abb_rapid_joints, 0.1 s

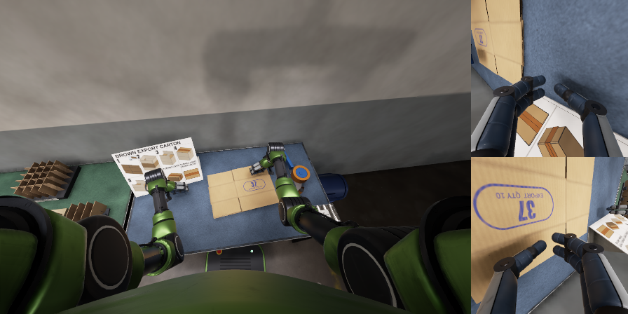R joints -1 20 63 2 -84 -104, 558 -109 79, -18 64 -74, -19 72 67, 8, tips 0 -13 145, 12 12 146, -12 12 147. L joints 25 0 87 -3 -87 -100, 448 310 57, 15 -58 -80, -21 77 -60, 13, tips 0 16 146, 12 -15 147, -12 -14 147. Torso joints 768. Base. Head 0 57. Camera 106 10 960, 54 0 -84, 0 -100 1
T_ROB_R: MoveAbsJ [-1.5,20.3,62.7,2.0,-83.8,-103.7], vmax, fine, tool0;
T_ROB_R: g_MoveTo 8.5;
T_ROB_R: Set_thumb [0.0,-13.5,145.4];
T_ROB_R: Set_index [11.5,12.1,146.3];
T_ROB_R: Set_middle [-11.5,12.0,146.7];
T_ROB_L: MoveAbsJ [24.8,0.4,86.9,-3.1,-86.8,-99.6], vmax, fine, tool0;
T_ROB_L: g_MoveTo 12.9;
T_ROB_L: Set_thumb [0.0,15.7,145.6];
T_ROB_L: Set_index [11.5,-14.6,146.6];
T_ROB_L: Set_middle [-11.5,-14.2,146.6];
Set_torso [768.1];
Set_base [0.0,0.0,0.0];
Set_head [0.0,57.1];

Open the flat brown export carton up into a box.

T_ROB_R: MoveAbsJ [-0.7,20.1,63.0,2.4,-83.8,-104.4], vmax, fine, tool0;
T_ROB_R: Set_thumb [0.0,-13.4,145.4];
T_ROB_R: Set_index [11.5,12.0,146.3];
T_ROB_R: Set_middle [-11.5,11.9,146.7];
T_ROB_L: MoveAbsJ [24.0,-0.2,88.1,-3.4,-87.1,-98.7], vmax, fine, tool0;
T_ROB_L: g_MoveTo 13.1;
T_ROB_L: Set_thumb [0.0,14.8,145.8];
T_ROB_L: Set_index [11.5,-13.9,146.5];
T_ROB_L: Set_middle [-11.5,-14.3,146.5];
Set_base [-6.2,-34.9,-0.5];
Set_head [0.2,57.1];
